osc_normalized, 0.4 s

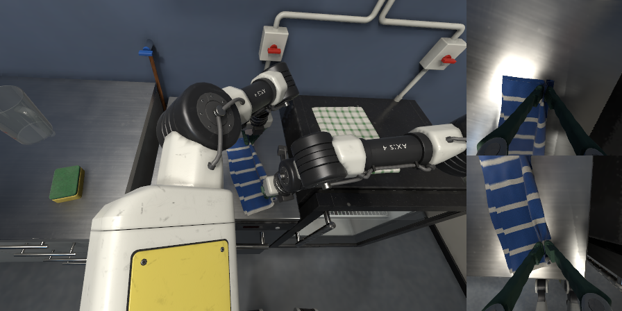R 529 81 859, 22 4 -97, 17 -98 0, 3. L 750 134 856, 14 3 -99, 17 -99 0, 3. Camera 258 252 1498, 54 -7 -84, -2 -100 7

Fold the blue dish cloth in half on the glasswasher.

[0.000, 0.000, 0.000, 0.000, 0.000, 0.000, 0.93, 0.000, 0.000, 0.000, 0.000, 0.000, 0.000, 1.00]
